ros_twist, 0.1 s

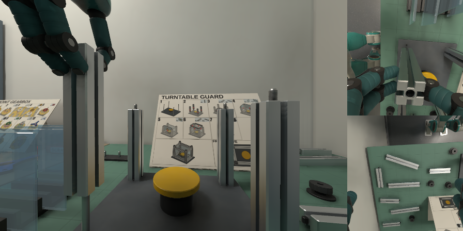R 305 -433 429, 0 0 -100, 0 100 0, 126, tips 0 -75 146, 12 74 147, -12 74 147. L 320 134 231, 1 -2 -100, 100 3 1, 16, tips 0 18 144, 12 -15 145, -12 -15 145. Base. Head 6 0. Camera 191 9 172, 100 10 0, 10 -100 0

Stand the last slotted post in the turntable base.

right_twist: {linear: {x: 0.000, y: 0.000, z: 0.000}, angular: {x: 0.00, y: 0.00, z: 0.00}}
right_gripper: {position: 0.126}
right_thumb: {thumb_x: 0.000, thumb_y: 0.000, thumb_z: 0.000}
right_index: {index_x: 0.000, index_y: 0.000, index_z: 0.000}
right_middle: {middle_x: 0.000, middle_y: 0.000, middle_z: 0.000}
left_twist: {linear: {x: 0.000, y: 0.000, z: -0.024}, angular: {x: 0.00, y: 0.00, z: 0.00}}
left_gripper: {position: 0.002}
left_thumb: {thumb_x: 0.000, thumb_y: 0.000, thumb_z: 0.000}
left_index: {index_x: 0.000, index_y: 0.000, index_z: 0.000}
left_middle: {middle_x: 0.000, middle_y: 0.000, middle_z: 0.000}
cmd_vel: {linear: {x: 0.000, y: 0.000}, angular: {z: 0.00}}
head: {pan: 0.00, tilt: 0.00}
